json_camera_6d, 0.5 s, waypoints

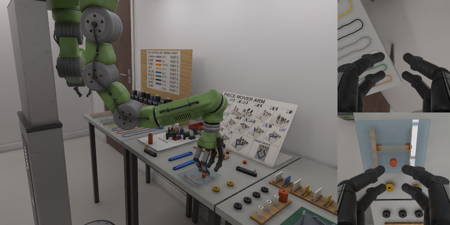R 148 208 862, -3 97 26, 79 -14 60, 27, tips 18 -22 146, 18 21 146, -18 22 146, -18 -22 146. L -566 -120 1540, -2 97 26, -98 4 -21, 30, tips 18 23 147, 18 -23 147, -18 -23 146, -18 23 147. Base. Camera 480, 2 -97 -25
{"right": {"position": [0.148, 0.208, 0.862], "rotation": [-0.611, -0.219, 0.761, 0.791, -0.138, 0.596], "gripper": 0.027, "thumb": [0.018, -0.022, 0.146], "index": [0.018, 0.021, 0.146], "middle": [-0.018, 0.022, 0.146], "ring": [-0.018, -0.022, 0.146]}, "left": {"position": [-0.566, -0.120, 1.540], "rotation": [0.215, 0.254, -0.943, -0.976, 0.036, -0.213], "gripper": 0.030, "thumb": [0.018, 0.023, 0.147], "index": [0.018, -0.023, 0.147], "middle": [-0.018, -0.023, 0.146], "ring": [-0.018, 0.023, 0.147]}, "base": [0.000, 0.000, 0.000]}

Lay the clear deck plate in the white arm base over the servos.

{"right": {"position": [0.146, 0.239, 0.873], "rotation": [-0.605, -0.213, 0.767, 0.796, -0.137, 0.590], "gripper": 0.028, "thumb": [0.018, -0.021, 0.146], "index": [0.018, 0.022, 0.146], "middle": [-0.018, 0.022, 0.146], "ring": [-0.018, -0.022, 0.146]}, "left": {"position": [-0.566, -0.120, 1.540], "rotation": [0.215, 0.254, -0.943, -0.976, 0.036, -0.213], "gripper": 0.030, "thumb": [0.018, 0.023, 0.146], "index": [0.018, -0.023, 0.147], "middle": [-0.018, -0.023, 0.146], "ring": [-0.018, 0.023, 0.147]}, "base": [0.000, 0.000, 0.000]}
